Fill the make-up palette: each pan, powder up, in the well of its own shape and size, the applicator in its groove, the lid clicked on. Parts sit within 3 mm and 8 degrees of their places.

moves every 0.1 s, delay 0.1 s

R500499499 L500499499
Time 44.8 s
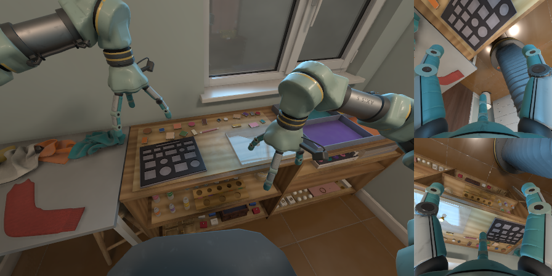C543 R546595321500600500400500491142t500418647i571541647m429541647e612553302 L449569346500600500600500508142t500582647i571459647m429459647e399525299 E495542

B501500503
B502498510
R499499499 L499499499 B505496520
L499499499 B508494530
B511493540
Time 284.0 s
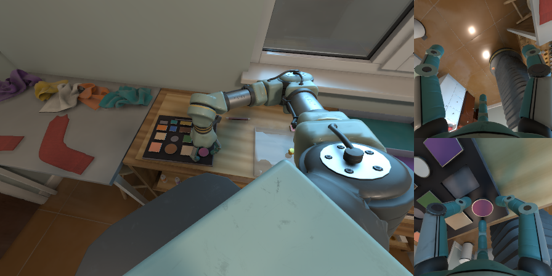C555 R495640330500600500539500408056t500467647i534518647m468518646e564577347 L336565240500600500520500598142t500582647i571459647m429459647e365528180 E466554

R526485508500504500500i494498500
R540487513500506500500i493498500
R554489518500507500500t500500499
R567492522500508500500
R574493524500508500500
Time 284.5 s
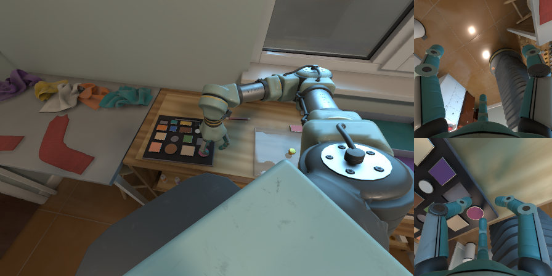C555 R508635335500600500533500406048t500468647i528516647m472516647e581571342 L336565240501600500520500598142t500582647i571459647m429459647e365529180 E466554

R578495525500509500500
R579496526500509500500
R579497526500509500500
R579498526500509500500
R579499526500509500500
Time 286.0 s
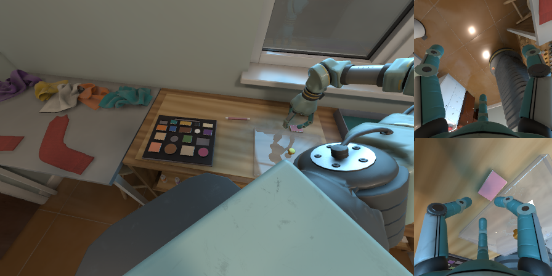C555 R595637365500600500498500400048t500468646i528516647m472516647e619545308 L336565241500600500520500598142t500582647i571459647m429459647e364528180 E466554

R516504504
hold
R503500500500501499500
hold
hold
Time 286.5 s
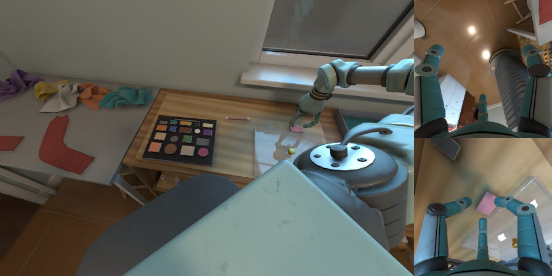C555 R601638367500600500493500400048t500468646i528516647m472516647e619545308 L336565240500600500520500598142t500582647i571459647m429459647e364528180 E466554

R500499499
Rt500510500i511506499m490506500
Rt500511500i511506500m489507500
hold
hold
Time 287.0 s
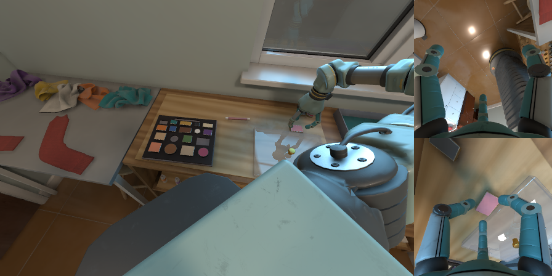C555 R601638367500600500493500400056t500478646i537521647m463521647e619545308 L336565240500600500520500598142t500582647i571459647m429459647e364528180 E466554

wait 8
R499498499
hold
hold
hold
R500502498
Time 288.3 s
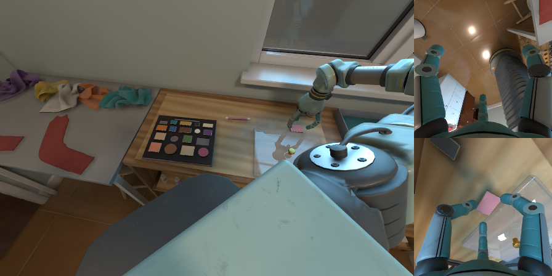C555 R600638367500600500493500400057t500479646i538522647m462522647e619545308 L336565240500600500520500598142t500582647i571459647m429459647e364528180 E466554

R500506498
R500510498
R500512498
R500512499
R500511499500501501500
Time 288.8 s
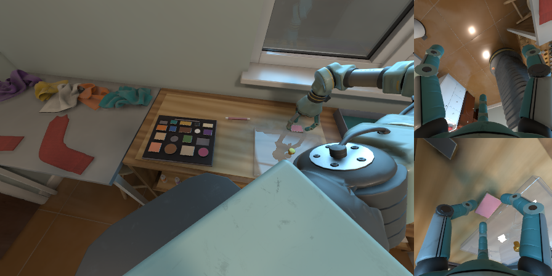C555 R600642367500600500493500400057t500479646i538522647m462522647e619546309 L336565241500600500520500598142t500582647i571459647m429459647e364528180 E466554

hold
R500503499
R500500499500500500500
hold
hold
Rt500507500i492496499m499500500
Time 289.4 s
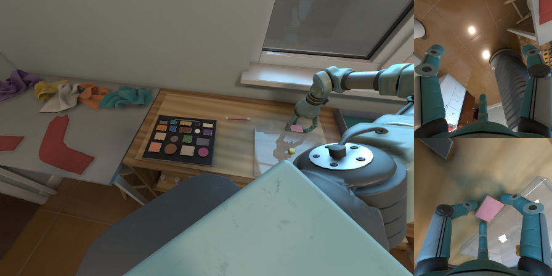C555 R600644367499600500492500400057t500479646i538522647m462522647e618547310 L336565240500600500520500598142t500582647i571459647m429459647e364528180 E466554

Ri492496500m511493500
Rm512493500
Ri497498500
Rt500503500i496498499
Rt500504500i494497499
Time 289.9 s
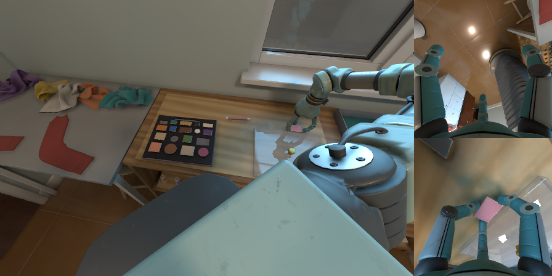C555 R600644367499600500493500400045t500485647i534519647m467518648e618547310 L336565240500600500520500598142t500582647i571459647m429459647e364528180 E466554

Rt500506500i491496498
Rt500507499i489495498
Rt500507497i487495497
Rt500507495i486494496
hold
hold
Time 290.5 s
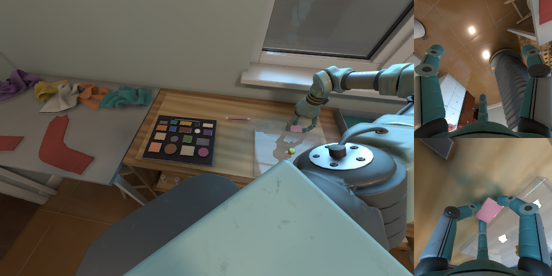C555 R600644367499600500493500400042t500488646i532519647m466518648e618547310 L336565240500600500520500598142t500582647i571459647m429459647e364528180 E466554

hold
hold
R499494499
R497488498500498500500
R489480497500491500500
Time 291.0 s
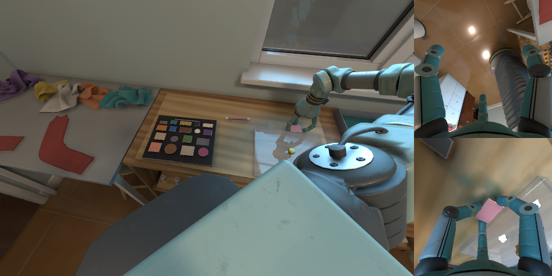C555 R600643367499600500493499400041t500489645i531518646m465518648e618547310 L336565240500600500520500598142t500582647i571459647m429459647e364528180 E466554

R480475495501481500500t500496502i501501500e504497494
R465473491500469500500t500492504i502503501
R452473487500458500500t500489505
R441476486500452500500t500496502i498503501
R435480485500449500500t500502499i494501500
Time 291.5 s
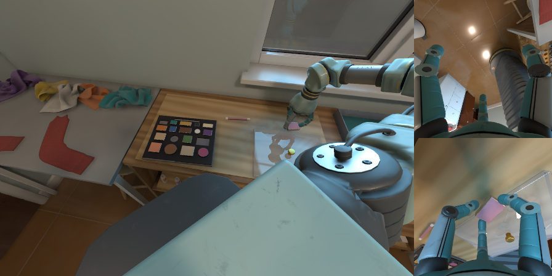C555 R586634363500600500534500406048t500481649i535520648m469516647e619546308 L336565240500600500520500598142t500582647i571459647m429459647e364529180 E466554

R432484484500448500500t500505497i489499498
R431488483500448500500
R430490483500448500500
R430493483500448500500t500501500i496496499
R429494483500448501500i495494498
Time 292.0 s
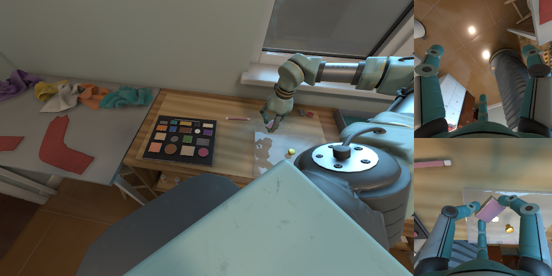C555 R558629357500600500588500452044t500486646i533520647m467516648e613552317 L336565240500600500520500598142t500582647i571459647m429459647e364529180 E466554

R429496483500448501500i493492497
R429498483500448501500i490493496
R430500483500448500500i487496497
R430502483500448500500i486500497e447525541
R430503483500448500500
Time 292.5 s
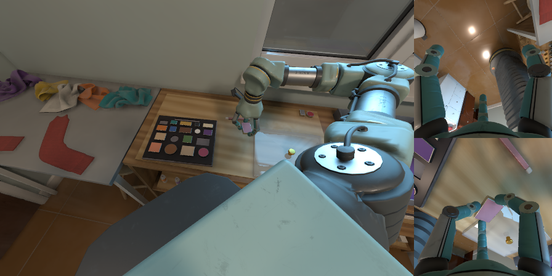C555 R533629351500600500599500516041t500486647i532513645m466517648e602562329 L336565240500600500520500598142t500582647i571459647m429459647e364529180 E466554

R430505484500448500500
R431508484500448501500
R435511485500448501500
R441514485500448501500
R452516488500450500500
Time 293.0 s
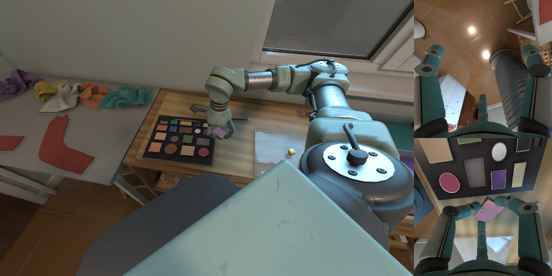C555 R503632344500600500557500582042t500486647i530515645m464517648e574570345 L336565240500600500520500598142t500582647i571459647m429459647e365529180 E466554

R464517490500453500500
R478515494500462501500
R489512496500471501500
R496507498500483501500
hold
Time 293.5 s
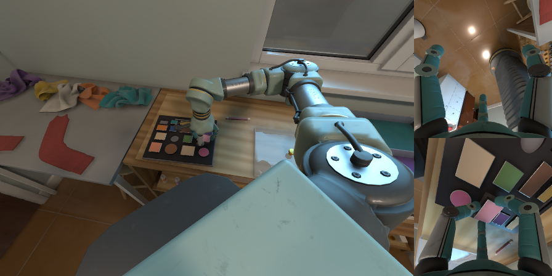C555 R493638342500600500510500600042t500486647i530515645m464517648e563571348 L336565240500600500520500598142t500582647i571459647m429459647e365529180 E466554

R501501500
hold
hold
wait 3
R502499500
hold
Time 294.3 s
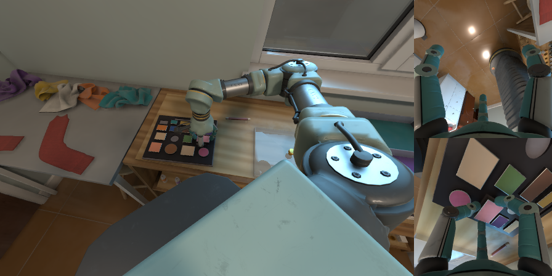C555 R493639342500600500508500600042t500486647i530515645m464517648e563571348 L336565240500600500520500598142t500582647i571459647m429459647e365529180 E466554

hold
R501500499502500499500
R501500498503501498500
R501501498
R501502498
R501503499
R501504499
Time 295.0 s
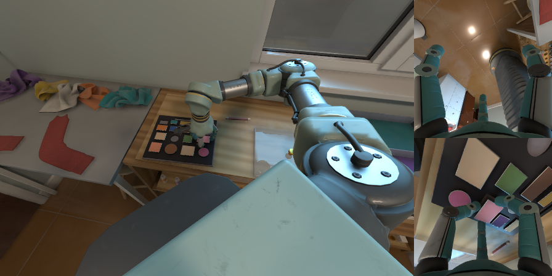C555 R493640342501600502509498600042t500486647i530515645m464517648e562572348 L336565240500600500520500598142t500582647i571459647m429459647e365529180 E466554

R501503500
R501503499
hold
hold
Ri502504502
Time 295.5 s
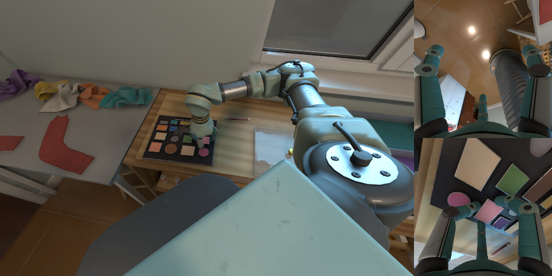C555 R493641342502600502509498600042t500486647i530515645m464516648e562572348 L336565240500600500520500598142t500582647i571459647m429459647e365529180 E466554

Ri503506503
Ri503508503
R501500500i500508502
Ri498508501
Ri496506499
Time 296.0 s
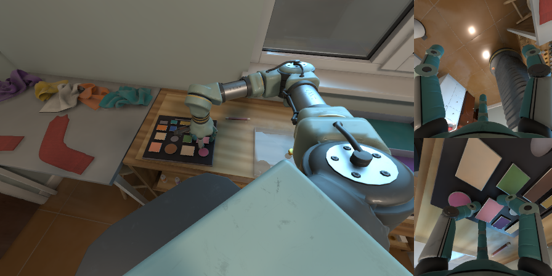C555 R493641342501600502509498600044t500487647i533520648m467517648e562572349 L336565240500600500520500598142t500582647i571459647m429459647e365529180 E466554

R500501500i494503498
R500501499i493499497
Ri493495496
Ri492491496
Ri492489496
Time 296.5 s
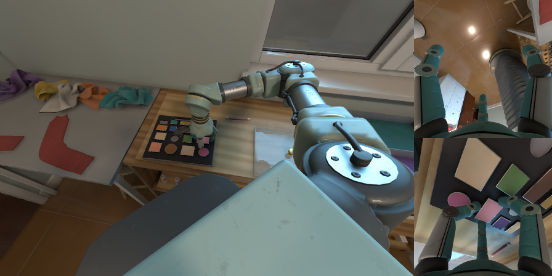C555 R493641342501600502509498600042t500487647i530520645m466517648e561572348 L336565240500600500520500598142t500582647i571459647m429459647e365529180 E466554

Ri495489499
Ri496491502
Ri497495503
Ri497501503
hold
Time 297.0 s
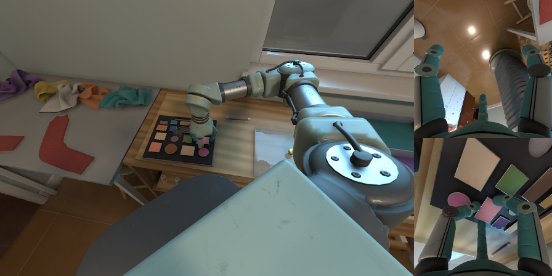C555 R493640342501600503509497600039t500486647i529512646m466516648e561572349 L336565240500600500520500598142t500582647i571459647m429459647e365529180 E466554

Rt500494500i510505500m496502500
Ri513506499m493504500
Rm490505500
Ri512506498
Rt500497501i504502500
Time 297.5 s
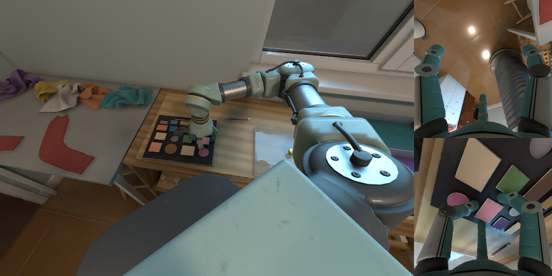C555 R493641342501600502509498600054t500482646i539517646m460519648e561572349 L336565240501600500520500598142t500582647i571459647m429459647e365529180 E466554

Rt500496501i503502501m500500501
Rt500495502i502501503m506497501
Rt500494502i501500503m511494500
Rt500493502i500499503m516492499
Rt500494502i499499502m516492498
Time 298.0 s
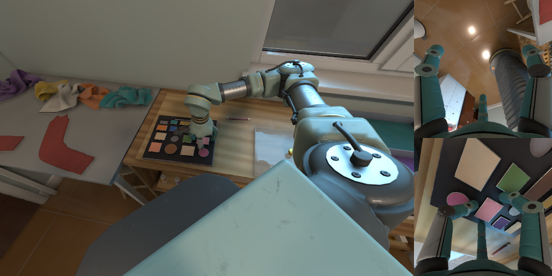C555 R493641342502600503509497600053t500481647i539518647m463518648e561572349 L336565240500600500520500598142t500582647i571459647m429459647e365529180 E466554

Ri499499500m506497498
Ri499500498m502501498
Rt500497502i499501497m498504499
Rt500498501i500502496m495507499
Rt500498501i500501498m492508500
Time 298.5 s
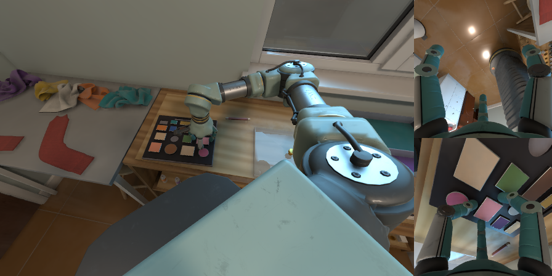C555 R493641342501600503509497600050t500480647i538516647m466516647e561572348 L336565240500600500520500598142t500582647i571459647m429459647e365529180 E466554

R501498498i501500500m492507501
R501493499i501500502m498500501
R506489500500504500500m502496501
R514486502500511500500m504495500
R526486506500522500500
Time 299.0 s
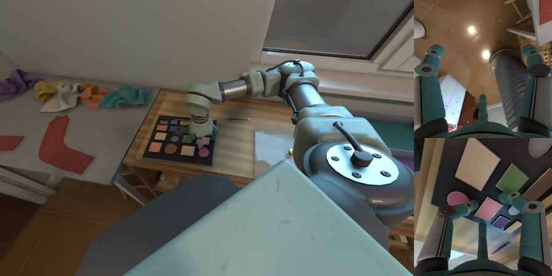C555 R493639342502600502510498599056t500480647i539518646m460520648e563571348 L336565240500600500520500598142t500582647i571459647m429459647e365529180 E466554

R540488511500535500500t500500499i499500500m502499500
R554490515500544501500t500502499i499502500m501501499
R566492519500549501500i499503500m501502499
R574493521500551500500i499503500
R577495521499552500500m500502500
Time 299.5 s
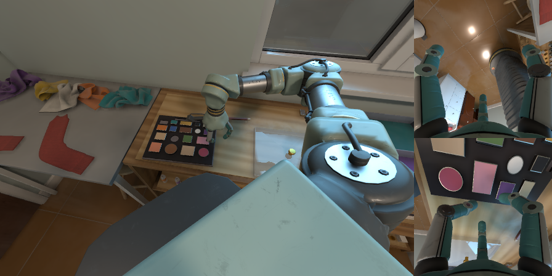C555 R512635347502600501558498581054t500480647i538520647m463520647e584568341 L336565240501600500520500598142t500582647i571459647m429459647e365529180 E466554

R578496521500552500500
R579497521500552500500i500501500
R579497522500551500500
R579497522500551500500
R578498522501551500500
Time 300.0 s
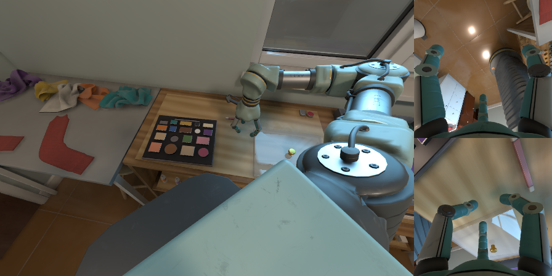C555 R542634356501600499597499522054t500481647i537521647m463521647e606559326 L336565240500600500520500598142t500582647i571459647m429459647e365529180 E466554

R578499521501552500500
R578499521501552500500
R579500521501552500500
R579500521501551500500
R579501521501551500500
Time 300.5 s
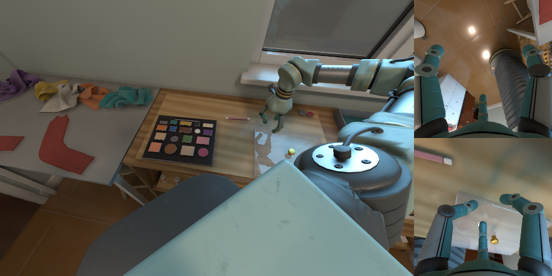C555 R573634365500600499588499452054t500481647i537521647m463521647e616549314 L336565240500600500520500598142t500582647i571459647m429459647e364529180 E466554

R578501521501551500500
R578502521501552500500
R576503520501552500500
R571503519501551500500
R562504516501550499500
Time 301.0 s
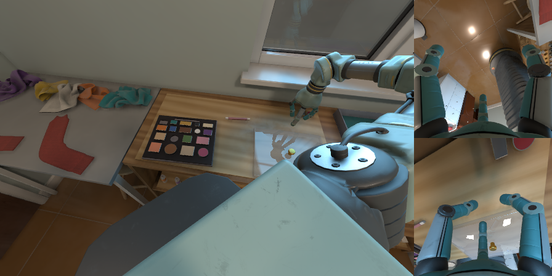C555 R604636374499600499534500406054t500481647i537521647m463521647e617547311 L336565240500600500520500598142t500582647i571459647m429459647e364529180 E466554

R551505513500549499500
R539505510500543499500
R526504506501534499500
R515503503501522499500
hold
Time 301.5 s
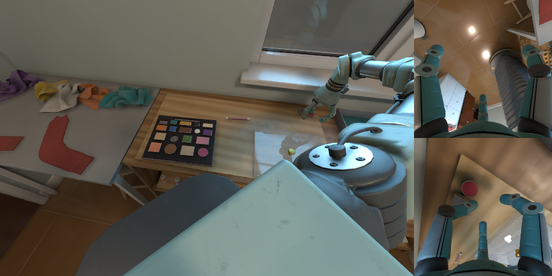C555 R621638379499600500478499402054t500481647i537521647m463521647e615551314 L336565241500600500520500598142t500582647i571459647m429459647e364528180 E466554

hold
R501499499500501500500
hold
hold
hold
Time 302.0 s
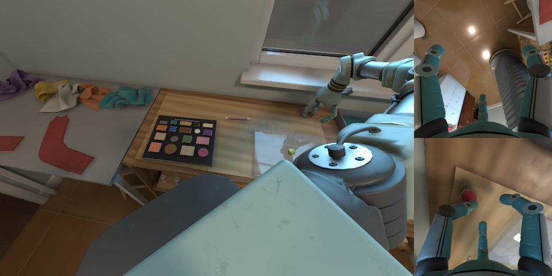C555 R623638379500600500468500405054t500481647i537521647m463521647e615551315 L336565241500600500520500598142t500582647i571459647m429459647e364529180 E466554

hold
hold
R499498499
R498498498
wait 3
Rt500488500i491495500m509495500
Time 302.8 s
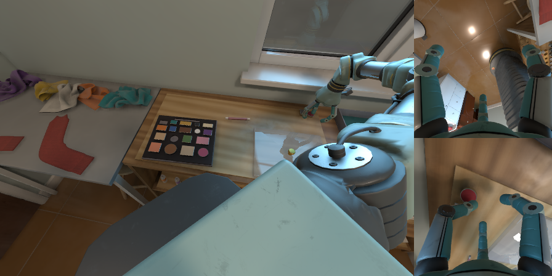C555 R623638379500600500468500405054t500481647i537521647m463521647e615551314 L336565240500600500520500598142t500582647i571459647m429459647e364529180 E466554

Rt500481500i488493500m513493500
Rt500481500i488493500m513493500
Rt500480500i490494500m510494500
hold
hold
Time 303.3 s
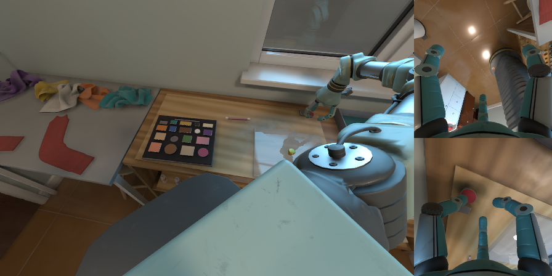C555 R623638379500600500468500405050t500454647i523513647m477513647e615551314 L336565240500600500520500598142t500582647i571459647m429459647e364529180 E466554

hold
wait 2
R501501503
R501504506
R501506508
R501507508
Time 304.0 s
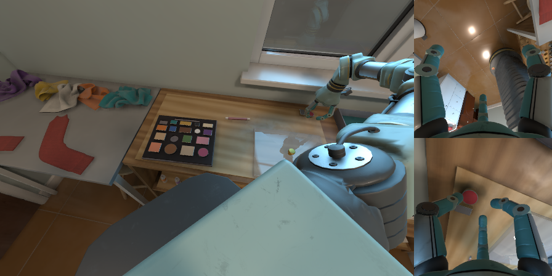C555 R623640381500600500468500405049t500451647i521512647m479512647e614553316 L336565241500600500520500598142t500582647i571459647m429459647e364529180 E466554

R501507506
R501507504
R501507501
R501507500
R500505499
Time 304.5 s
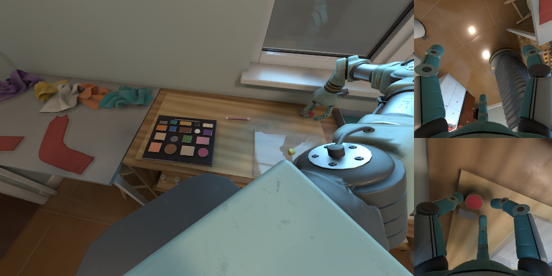C555 R623643382500600500468500405049t500451647i521512647m479512647e612555318 L336565240500600500520500598142t500582647i571459647m429459647e364528180 E466554

hold
hold
hold
hold
Rt500521500i498499500m501499500
hold
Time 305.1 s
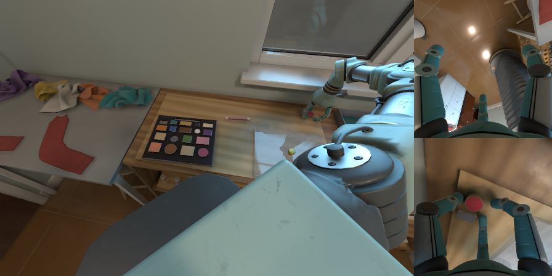C555 R623644382500600500468500405046t500455647i521512647m479512647e612556319 L336565240500600500520500598142t500582647i571459647m429459647e364529180 E466554

Rt500521500
Rt500512499
Rt500508499
Rt500509499
Rt500509498m502500499
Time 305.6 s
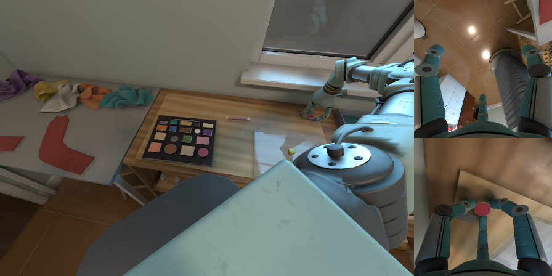C555 R623644382500600500468500405031t500477647i520512647m479512647e612556319 L336565240500600500520500598142t500582647i571459647m429459647e364528180 E466554

Ri499498499m503499498
Rt500505497i498497498m505497497
Rt500502497i497497498m507494496
Rt500498498i495497498m508492496
hold
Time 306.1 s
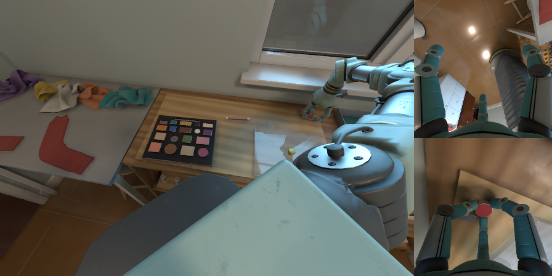C555 R623644382500600500468500405030t500479645i521510646m479512646e612556319 L336565240500600500520500598142t500582647i571459647m429459647e364528180 E466554

hold
Rt500500502i498502500m501501501
R499495499t500501503i497503500m501504502
R498490498t500502503i495503500m502507502
R491482497500501500500i494502500m503506501
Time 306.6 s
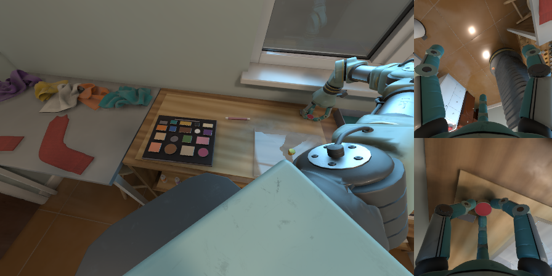C555 R623643382500600500468500405032t500477648i520514647m479513648e612556319 L336565240500600500520500598142t500582647i571459647m429459647e364528180 E466554

R480475495t500502500i494499500m504503500
R463471492500502500500t500502498i496495499m504497499
R446471488500503500500t500500497i501496499m501495498
R432473485500504500500t500499499i504498500m498495499
R422477483500505500500
